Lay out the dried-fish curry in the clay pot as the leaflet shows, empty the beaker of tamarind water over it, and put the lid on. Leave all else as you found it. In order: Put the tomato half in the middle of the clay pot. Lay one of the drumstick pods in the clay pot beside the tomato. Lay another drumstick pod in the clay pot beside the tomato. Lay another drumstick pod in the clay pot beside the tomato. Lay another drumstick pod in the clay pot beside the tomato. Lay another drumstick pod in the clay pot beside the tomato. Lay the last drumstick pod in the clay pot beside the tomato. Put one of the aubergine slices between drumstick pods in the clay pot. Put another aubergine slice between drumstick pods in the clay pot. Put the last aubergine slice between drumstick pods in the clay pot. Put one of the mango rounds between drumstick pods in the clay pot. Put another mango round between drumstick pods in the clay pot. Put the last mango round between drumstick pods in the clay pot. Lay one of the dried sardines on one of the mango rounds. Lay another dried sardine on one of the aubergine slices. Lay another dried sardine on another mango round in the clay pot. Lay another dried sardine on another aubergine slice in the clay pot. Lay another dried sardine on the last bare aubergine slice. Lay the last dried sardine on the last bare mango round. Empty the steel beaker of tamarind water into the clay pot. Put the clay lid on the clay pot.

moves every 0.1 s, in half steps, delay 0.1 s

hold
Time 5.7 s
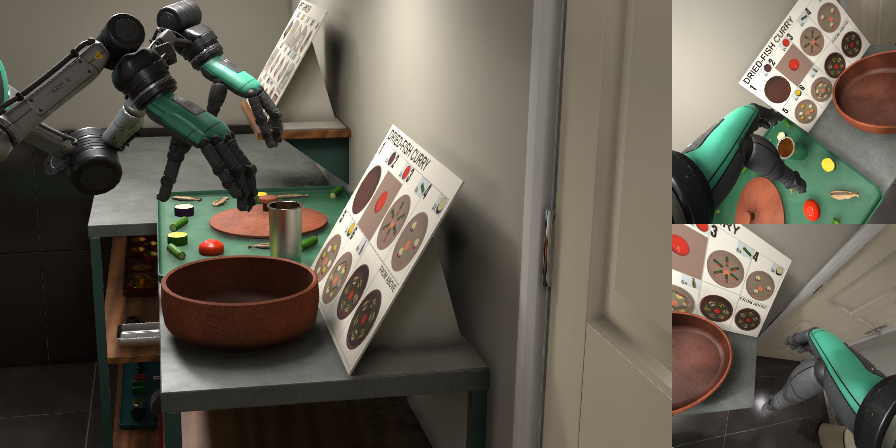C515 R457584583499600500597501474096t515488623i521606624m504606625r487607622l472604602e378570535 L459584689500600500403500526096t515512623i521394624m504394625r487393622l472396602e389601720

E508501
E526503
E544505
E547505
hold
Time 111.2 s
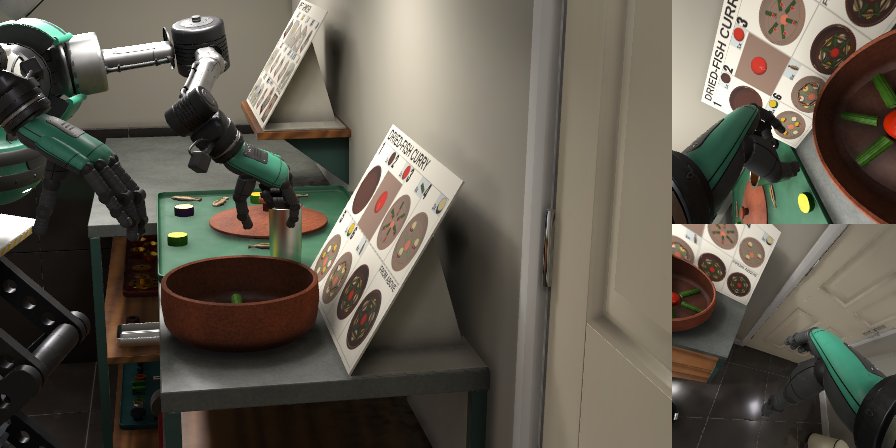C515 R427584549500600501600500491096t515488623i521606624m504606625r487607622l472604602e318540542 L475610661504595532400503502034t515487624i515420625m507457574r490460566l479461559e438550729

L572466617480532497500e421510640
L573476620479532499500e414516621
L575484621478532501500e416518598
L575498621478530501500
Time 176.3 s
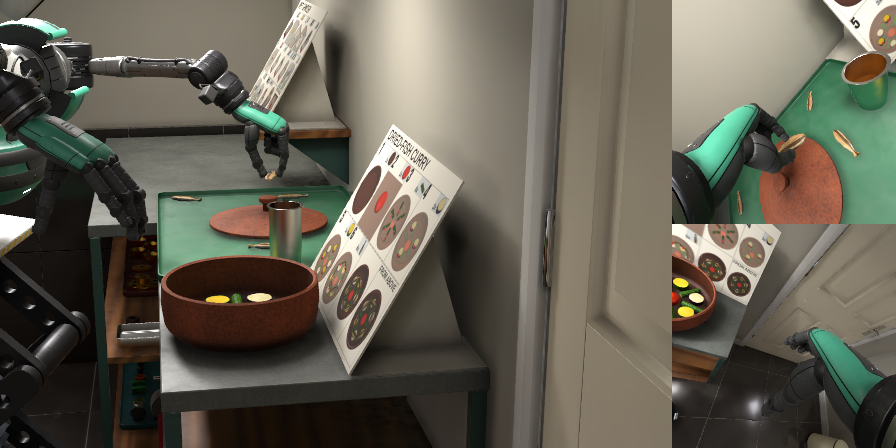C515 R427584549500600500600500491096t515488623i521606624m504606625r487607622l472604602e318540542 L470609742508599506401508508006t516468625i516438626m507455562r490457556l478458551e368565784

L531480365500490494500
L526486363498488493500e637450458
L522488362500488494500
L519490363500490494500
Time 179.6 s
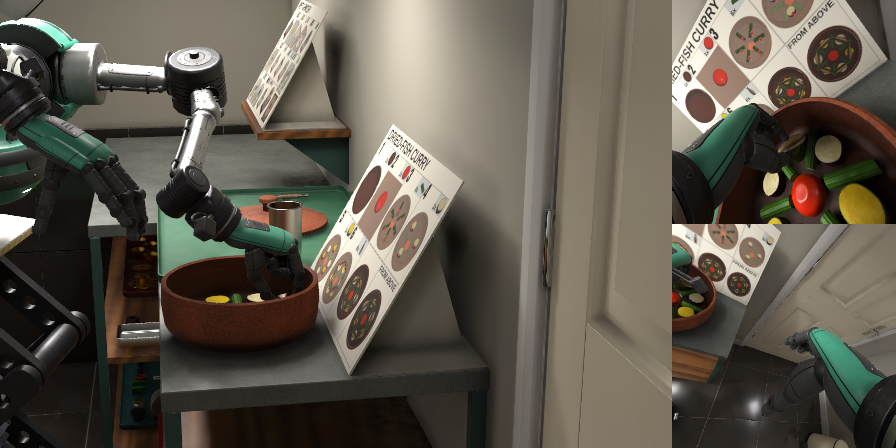C515 R427584549500600500600500491096t515488623i521606624m504606625r487607622l472604602e318540542 L480633629519598511404521483009t516469625i516436626m507455562r490457556l478458551e440562699

Lt500507500i500495500m500501502r500501501l500501501
L500500500t500508500m500501506r500500503l500500503
Lt500505500m499500507r500501504l501502505
L500498500t499500500i499500500m499500506r500503505l500501503
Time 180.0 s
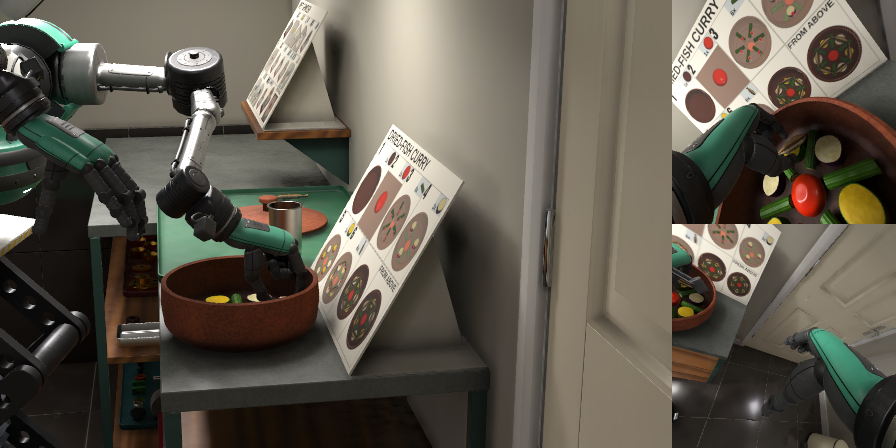C515 R427584549500600500600500491096t515488623i521606624m504606625r487607622l472604602e318540542 L480633629519598511404521483017t516476625i516432626m507456566r490457558l478459553e440562699

L500488500m500500506r500502506l501502505
L500476500m500501504r500500503
L499460502m500500503r500500502
L499450508t500501500i500499500r500500502l500500502
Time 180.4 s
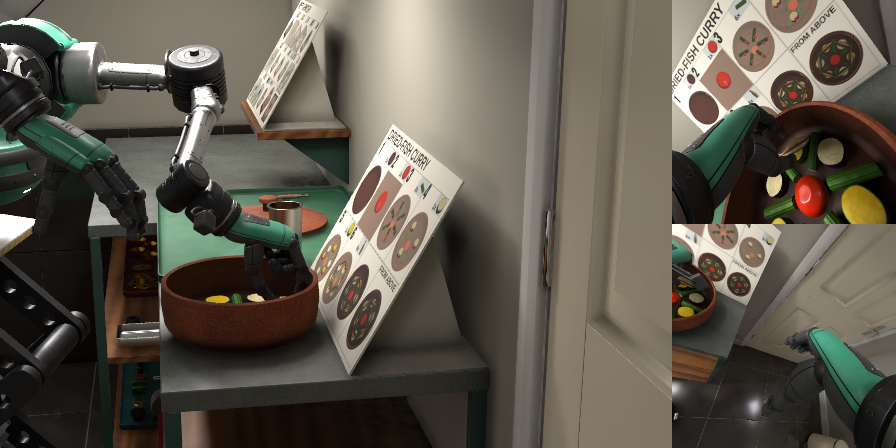C515 R427584549500600500600500491096t515488623i521606624m504606625r487607622l472604602e318540542 L480630629520598510404521483016t515475625i515432626m506457573r490459564l479461558e440561700

L500442525499498502500t500502500i500498500l500500501e502466530
L499438546499494502500m500500501e502458545
L498442573499490502500e500460570
L495450595501488503500e496468587
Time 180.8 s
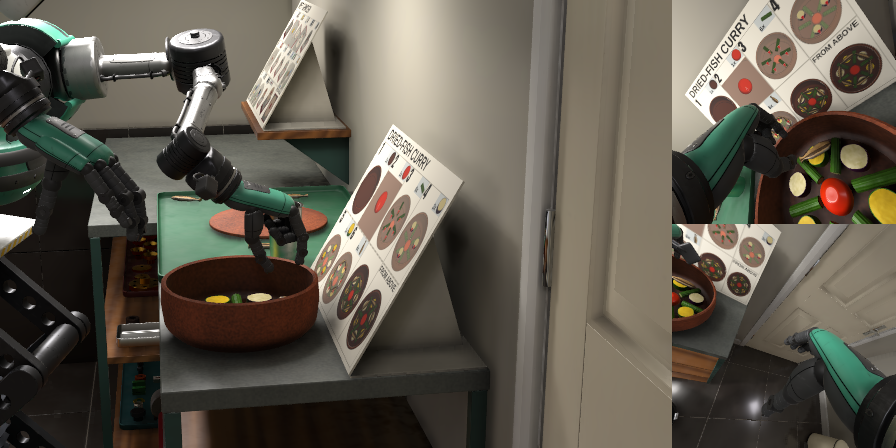C515 R427584549500600501600500491096t515488623i521606624m504606625r487607622l472604602e318540542 L480618635519598510404520481019t515477625i515430626m506456574r490459566l478461560e441555706

L494458616501486504500e489474602
L493466631501482504500e480476609
L493472639499480504500e469480616
L488478640501480504500e460490617
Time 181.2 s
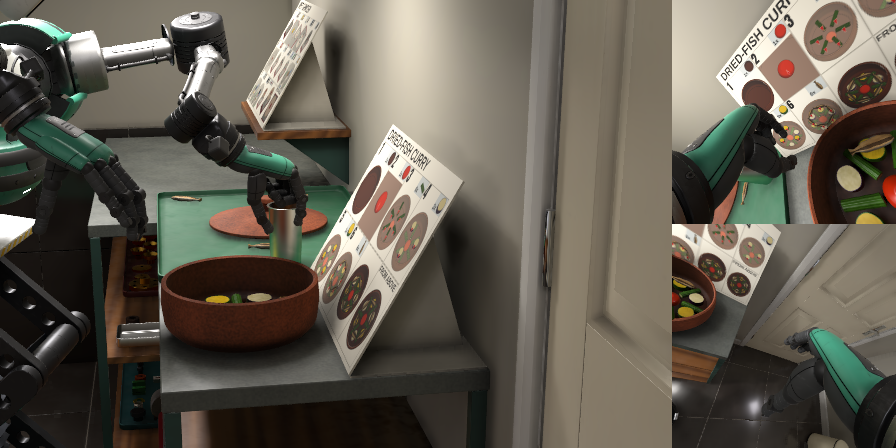C515 R427584549500600500600500491096t515488623i521606624m504606625r487607622l472604602e318540542 L479610659516598512406519471019t515477625i515430626m506457574r490459566l478461560e439549725

L486480641500478506500e450496616
L481484642500476506500e440496608
Re500500500 L477488642499476504500
L473488641499476504500
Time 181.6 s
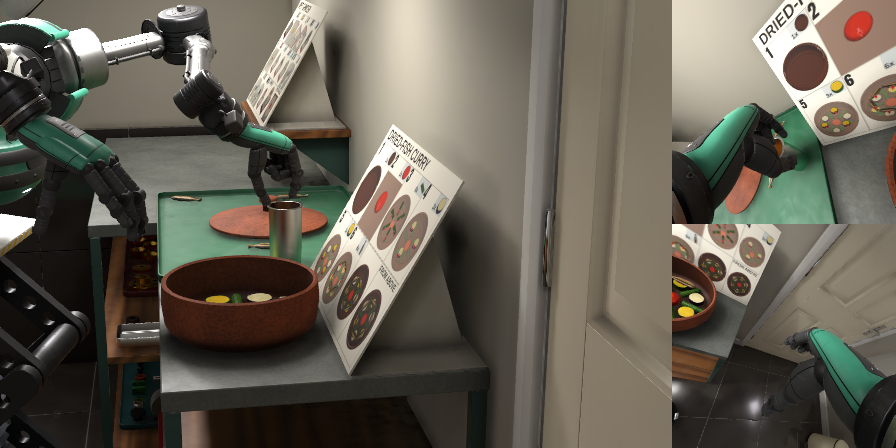C515 R427584549500600500600500491096t515488623i521606624m504606625r487607622l472604602e318539542 L475606687511599512411515457019t515477625i515430626m506457574r490459566l478461560e429547749

L467498639500476506500e412520597
L466492636498476506500e401516587
L460500636498474506500e390526581
L456502635499474504500
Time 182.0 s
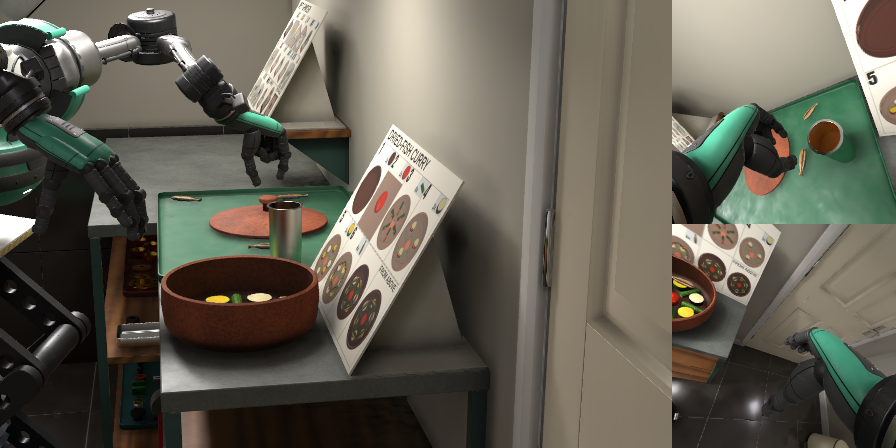C515 R427584549500600500600500491096t515488623i521606624m504606625r487607622l472604602e318540542 L469605715506599512419512443019t515477625i515430626m506457574r490459566l478461560e410550769

L452506634499474504500
L449510632498474506500
L443512629498474506500
L442514626499476504500
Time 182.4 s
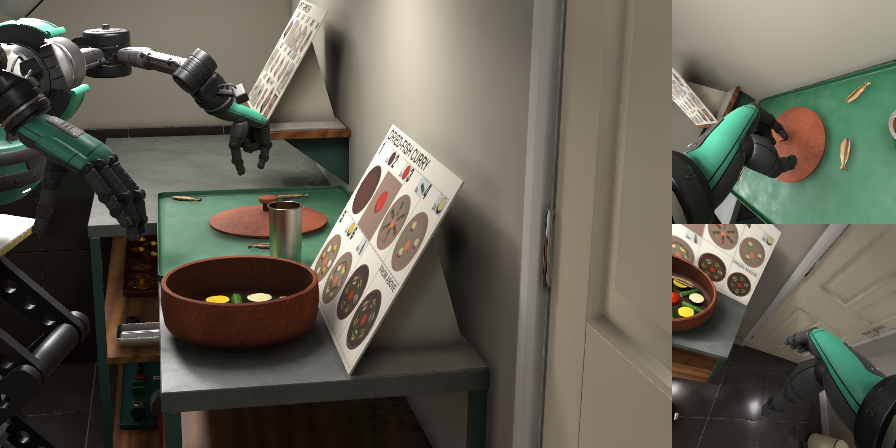C515 R427584550500600500600500491096t515488623i521606624m504606625r487607622l472604602e318540542 L457607746501599510432508427019t515477625i515430626m506457574r490459566l478461560e379562783

L439518623497476503500e370550502
L435520624497476503500e375548489
L432524620497476503500e378544480
L428526617497478501500e390530469
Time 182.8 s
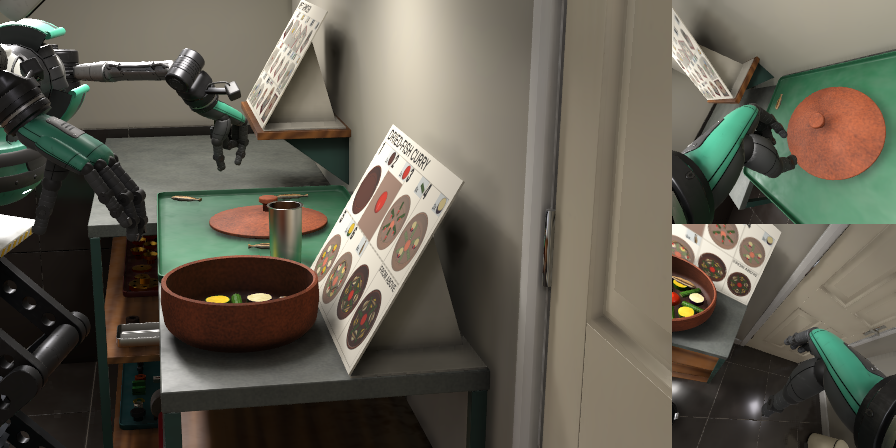C515 R427584549500600500600500491096t515488623i521606624m504606625r487607622l472604602e318540542 L445610768497600508443505418019t515477625i515430626m506457574r490459566l478461560e359569783

L425530614497478501500e398524463
L423532613497480503500e410518461
L423532613497480503500e421516460
L421532613499482502500e435510461
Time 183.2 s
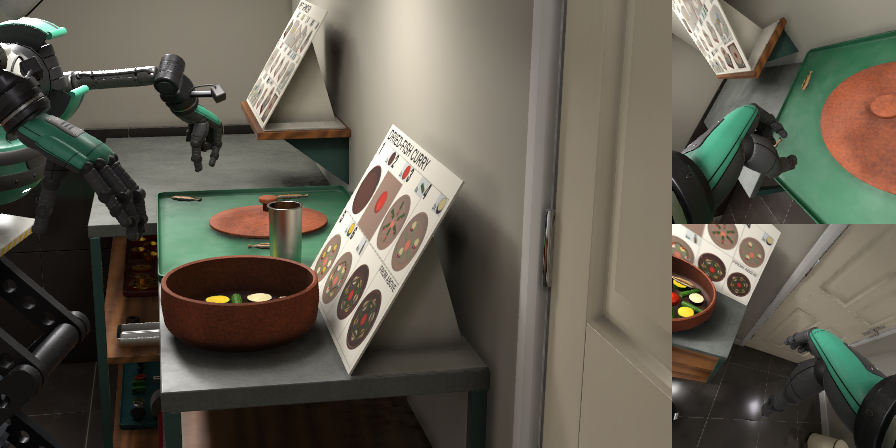C515 R427584549500600500600500491096t515488623i521606624m504606625r487607622l472604602e318539542 L429617791495600504456501410019t515477625i515430626m506457574r490459566l478461560e338575776

L426530606499484502500e448510466
L434528596500486500500e457506471
L447522575500490500500e473502480
L460516554500492500500e482504485
